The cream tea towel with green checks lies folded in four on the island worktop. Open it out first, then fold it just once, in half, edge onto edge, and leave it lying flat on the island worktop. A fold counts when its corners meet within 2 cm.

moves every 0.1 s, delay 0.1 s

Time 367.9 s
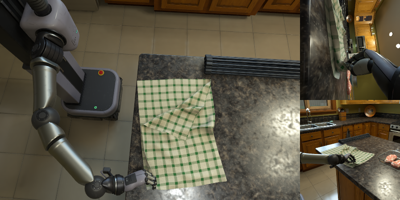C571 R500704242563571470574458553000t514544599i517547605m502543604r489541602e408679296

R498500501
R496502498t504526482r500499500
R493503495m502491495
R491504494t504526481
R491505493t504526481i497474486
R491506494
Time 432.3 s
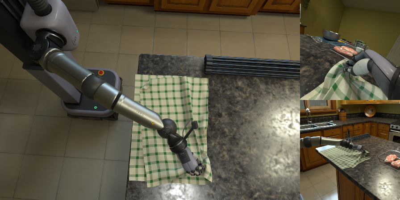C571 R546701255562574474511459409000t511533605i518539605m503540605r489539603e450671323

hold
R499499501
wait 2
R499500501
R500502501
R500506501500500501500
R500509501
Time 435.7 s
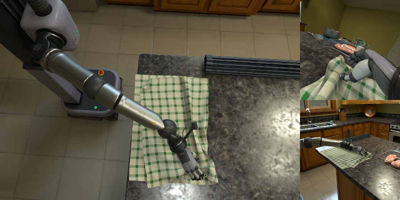C571 R546704255561575474511459409041t513513604i518566605m503566605r489566602e451673324

R471471495500500507500e473463484
R465476488500498513500e471472482
R460482480500497518500e471482481
R457488475500496520500
R455494473500496520500
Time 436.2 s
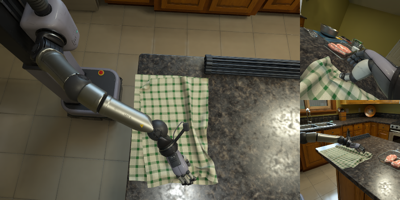C571 R533695251550583475519461410041t513513604i518566605m503566605r489566602e441659318

R454499474500496519500
R454506476500497518500
R454512478500497516500
R455516480500497514500
R457518483500497513500
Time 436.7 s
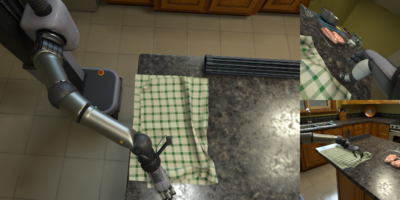C571 R514697240529593477532468411041t513513604i518566605m503566605r489566602e430657310

R466515487500498510500
R475511492500498508500
R486505496
hold
hold
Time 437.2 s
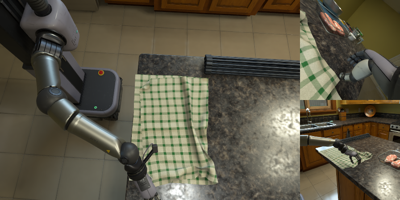C571 R502702235518596477539472412041t513513604i518566605m503566605r489566602e421657306

R499499501
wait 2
R500501500
R500504500
R500508499e501507497
R499511498
R499511497
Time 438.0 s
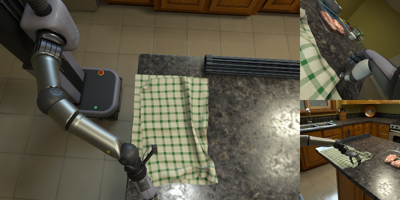C571 R502704235517596477539472412041t513513604i518566605m503566605r489566602e421658306

R499509498
hold
R500502501
hold
hold
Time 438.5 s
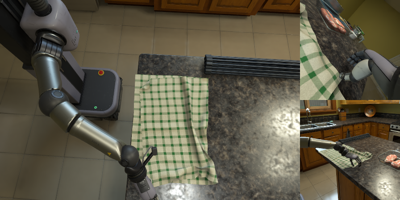C571 R502707233517596477539472412041t513513604i518566605m503566605r489566602e422660305

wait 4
R499501501
R499502501
R499503501
R500503501
R500503501
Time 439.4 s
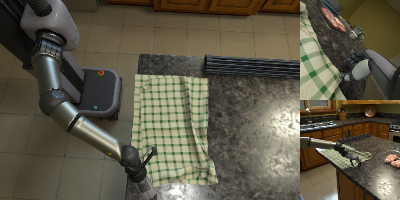C571 R502708233517596477539472412041t513513604i518566605m503566605r489566602e422660305

R500503501
R499503501
R499504501
R500499501
R500499500
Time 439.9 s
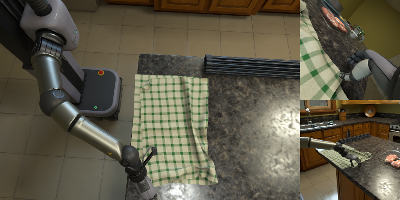C571 R502709234518596477539472412039t512514604i518566605m503566605r489566602e422661305

hold
hold
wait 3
R497500501
R494500502
R489500502
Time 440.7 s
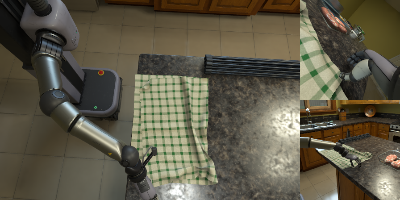C571 R501709233517596477539472412040t513514604i518566605m503566605r489566602e422661305

R485500502t500498500
R482500502
R480500502t500498501
R480500502
R480500502
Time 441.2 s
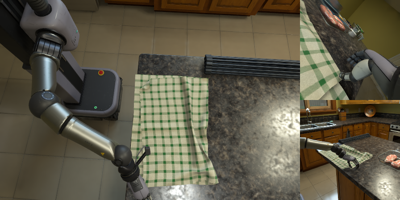C571 R495709234518596477539472412040t514513605i518566605m503566605r489566602e415659303

R483501502t499498500
R487501502t498497500
R492501502
hold
Rt497497499
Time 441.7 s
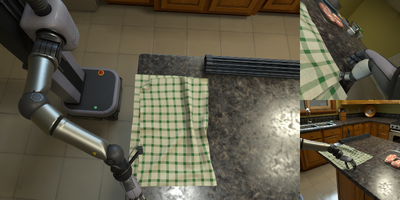C571 R489709235518596477539472412039t514514605i518566605m503566605r489566602e408657302

R499500500
hold
Rt498497500
hold
R500500501
R500497501
R501493501
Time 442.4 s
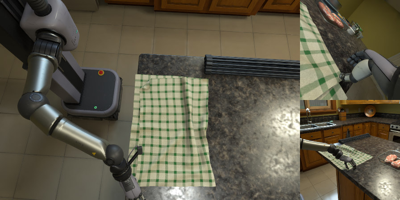C571 R489709234517596478539472412041t512512604i518566605m503566605r489566602e408657302

R503486503500499500500t499496500i500502500m500502500r500502500
R509479507499496501500t500498500
R517476512498493502500t501500500
R526478518496488505500
R534482523495484506500
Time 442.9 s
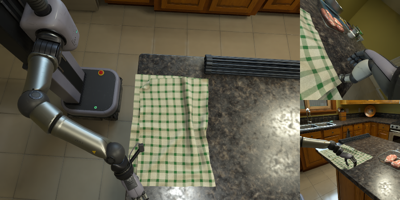C571 R493703237517596477544472414045t511510604i518567605m503568605r489568602e409655303

R539486526495481507500t501501500
R542487528495480507500
R542488528495480508500
R542489529495480507500
R543492530494480507500
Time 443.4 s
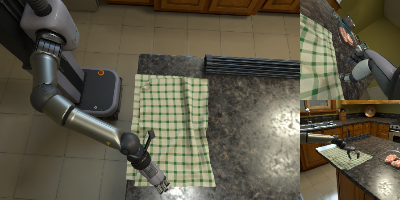C571 R509697247513596474567473431044t512510604i518567605m503568605r489568602e419654307

R543496531493480506500
R544500532493480505500
R545503533492480505500
R545506534492481504500
R545507534492481504500
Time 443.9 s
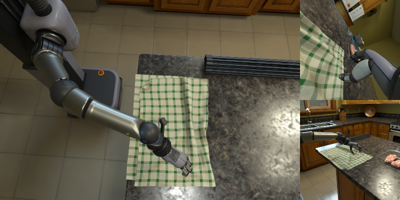C571 R527696259513594469586474456044t512511604i518567605m503568605r489568602e431656312

R542507533493482503500
R537506529493484503500
R528504523495487502500
R519503516496491501500
hold
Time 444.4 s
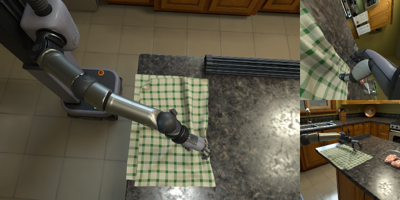C571 R543699271516592463595475480044t512511604i518567605m503568605r489568602e445664320

R504500505499498500500
R500498502
hold
hold
R498502502t500498500i500503500m500502500r500503500
R496506503m500503500
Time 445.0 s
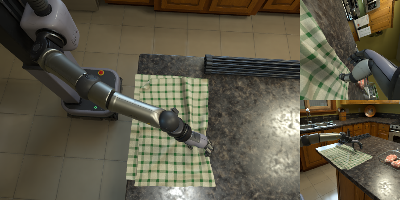C571 R545700272517591463595475483044t512511604i518567605m503568605r489568602e447666321

R494511504
R493515505500500501500
R494517505t500499500
R496516504
R498513502
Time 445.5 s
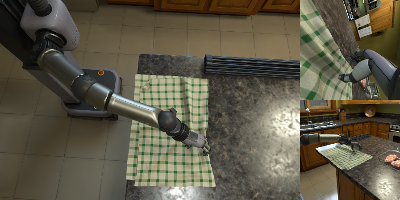C571 R543704273516591462595476483049t512509604i518570605m503571605r489571602e444664319

R498508501
R499504501
hold
hold
hold
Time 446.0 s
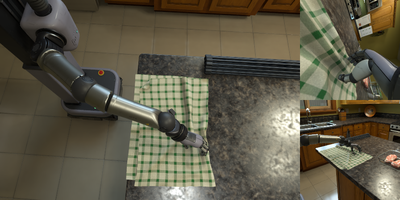C571 R543708273516591463596476483049t512508604i518570605m503571605r489571602e444665319

R499499501t500501500i500499500r500497500
R499500501499499499500t501508500i500495500m500498500r500494500
Rt500504500i500496500m500497500r500497500e497502496
Rt501511499i500494500m500496499r500496500
R499499501500500500500t502525494i500486498m500491498r500496500
Rt500504500i500497500m500498500
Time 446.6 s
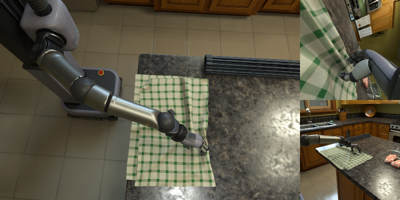C571 R543709273517591462596475484038t513516604i518565605m503567605r489566602e444665318

Rt499493501i500503501r500501500
Ri500508501
Rt500493501i500502500m500498500r500501500
Rt500499500r500499500
R499499502t500503500i500496500m500496500r500496500
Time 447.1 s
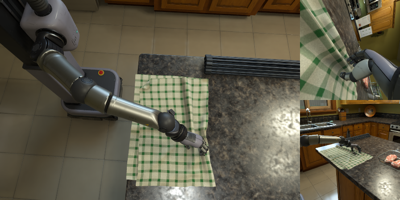C571 R543709273517591462596476483037t512515604i518564605m503565605r489565602e444665318

R499500502t500506499m500499500
Rt501519496i500491498m500496499r500495500
Rt500505500i500497500m500499500r500495500
R499499501t501515496i500491498m500494499r500495500
Rt500494502i500502501m500501501r500497500
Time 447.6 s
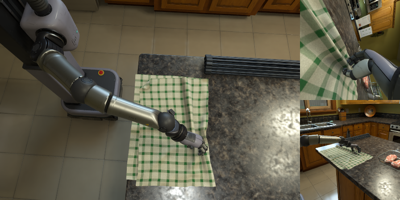C571 R543709274517591462596476483020t513527603i518557604m503561605r489559602e444665318

Rt501508498i500495499m500497499r500497500
R499499501t502518493i499489497m500494498r500497500
Rt504533482i499480492m500488496
R499500501t504528484i499482493m500489497r500497500
Ri500484493m501492498r500496500
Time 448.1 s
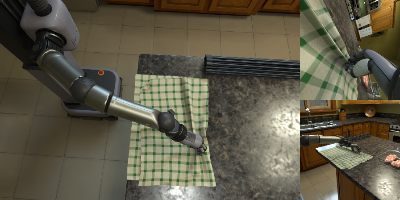C571 R543709274517591462596476483000t513540599i517550603m503552602r489554602e444665318

R499500501t504522487i500482493m501494499r500496500
Rt504522486i500480492r500496500
R499500501t504522486m500493498r500497500
Rt504523485i497479491m500492497r500496500
Ri500478490m500491497
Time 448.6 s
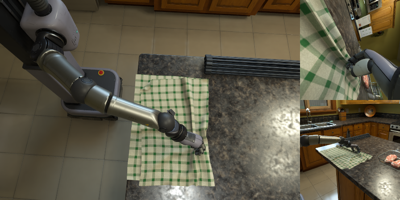C571 R543710274517591462596476483000t512543599i516550604m504549603r489549602e443665318

Rt506524484i500477489r500497500
R499499501i499477489m500490496
Rr500498500
Rt505525483i498476489
Rm501490495
Ri498476488r500499500
Rt505526482i498475488m501489495r500498500
hold
Ri498475487
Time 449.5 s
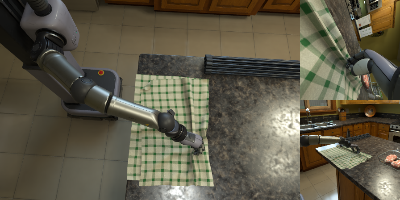C571 R543710273517591462596476483000t513542600i518549606m502547604r489544602e443666318

Rt506527481i498475487
Rr500499500
hold
Rm502489495
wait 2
Rt505528480m501489494
hold
R499497502
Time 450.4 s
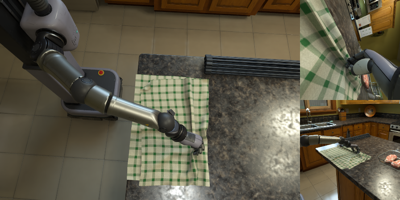C571 R543710273517591462596476483000t514543601i519549606m504547605r489542602e443666318

R499494502
R498488502500500498500
R498483501
R496478501499501497500
R495476502499501497500
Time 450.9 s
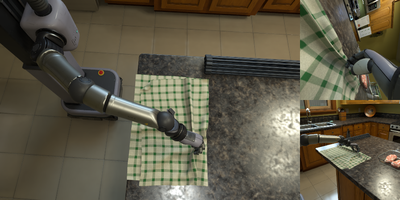C571 R543706274518591462595474483000t514543601i519549606m505547605r489542602e443664317

R494475502499500497500
R494476503500500497500
R495480502500500497500
R496485503
R497490502
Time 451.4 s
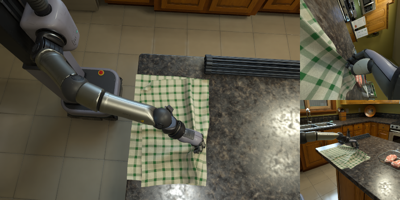C571 R541697274522590462594470483000t514543601i519549606m505547605r489542602e439658317

hold
hold
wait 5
R501500500499500499500
R504501499499500498500
R509503498499500497500
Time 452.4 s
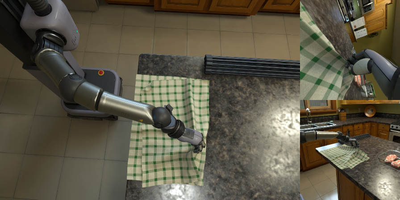C571 R541696274522590461594469483000t514543601i519549606m505547605r489542602e438657316

R513504497499500496500
R514508496499500496500
R513511496499500496500
R509514497
R505517498
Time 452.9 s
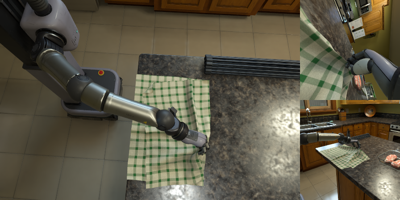C571 R546698272526588460592465483000t514543601i519549606m505547605r489542602e442662318

R501518500500500500500
R498518501500500502500
R497514501500500503500
R497510501
R497505501
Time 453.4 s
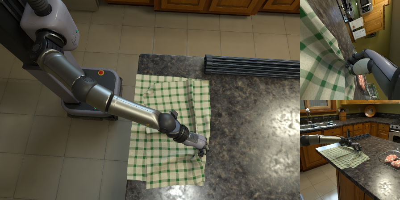C571 R547706272526588460592465483000t514543601i519549606m505547605r489542602e445666319

hold
hold
hold
hold
R500497502i497474487
R500493502
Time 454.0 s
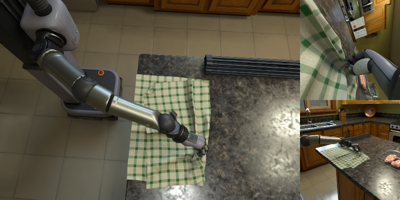C571 R546707272525588460593467483000t514543601i519549606m505547605r489542602e445666319

R501487503501500499500
R502482504501501498500
R503478505501501497500
R504476505500502497500
R505476505501502496500
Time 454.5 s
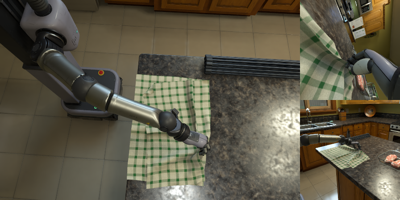C571 R547702273526588461592465482000t514543601i519549606m505547605r489542602e445665319

R507477506501502495500
R510479506501502494500
R513481505501502493500
R515486505501502493500
R515491504502502494500
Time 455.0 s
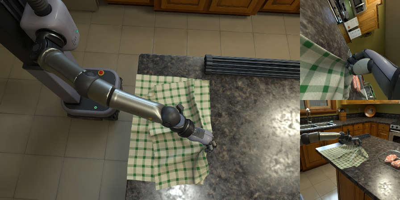C571 R552693275532587461588458479000t514543601i519549606m505547605r489542602e447664322

R513495504502502495500
R509499502502502496500
R505500502
R502500501
hold
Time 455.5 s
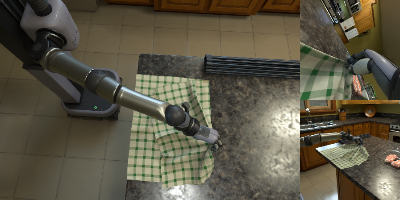C571 R557692275536586463585454476000t514543601i519549606m505547605r489542602e453671328

hold
hold
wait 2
R499501501
R500503500500500499500
R501507499499500498500
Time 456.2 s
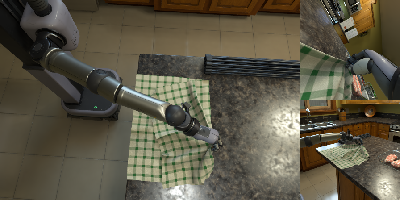C571 R557693275536586463585454475000t514543601i519549606m505547605r489542602e454672329

R502511498
R501515496499500498500
R500517496e506519505
R499517496
R498516496
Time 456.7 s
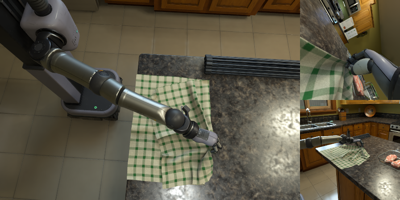C571 R558698274538585462584452476000t514543601i519549606m505547605r489542602e455676329

R498512497
R498509498
hold
hold
hold
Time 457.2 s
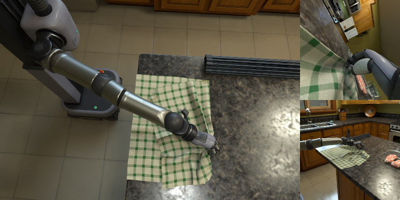C571 R557703272538584462584451476000t514543601i519549606m505547605r489542602e455680329

hold
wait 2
R497498501500500501500e495492494
R494498501500500502500e491482487
R488499500500499505500
R483501500500499507500
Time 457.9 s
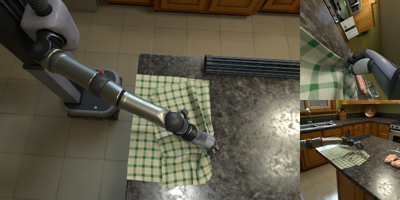C571 R557703272537585462585453476000t514543601i519549606m505547605r489542602e454678328

R479503501500498509500
R478505502500498510500
R477507502499497511500
R478508503499497511500
R479509503500496510500
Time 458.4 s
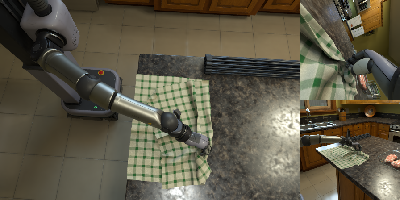C571 R548706272526589462591464479000t514543601i519549606m505547605r489542602e447667321

R481508504501496509500
R484506503501497508500i497474486
R488504503
R492502502500499503500
hold
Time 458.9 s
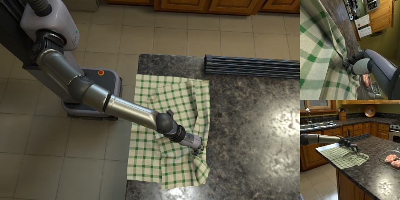C571 R542709273518592464595475483000t514543601i519549606m505547605r489542602e443663318

hold
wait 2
Rt504524484i497477489m499491495r500501500
Rt501506496i498491495m499500498r500509501
Rt499483503i499507499m499511500r500516501
Rt499474504i499512499m500514500r500519500
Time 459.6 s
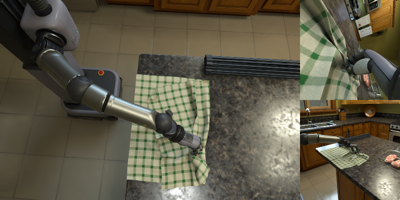C571 R541709273517592464595475483000t513543601i519550606m503548605r489544603e442662317

Rt500471504i499513500m500514501r500512499
Rt500482502i500509500m500507501r500506499
Rt500494500i500503500
hold
Ri500499500
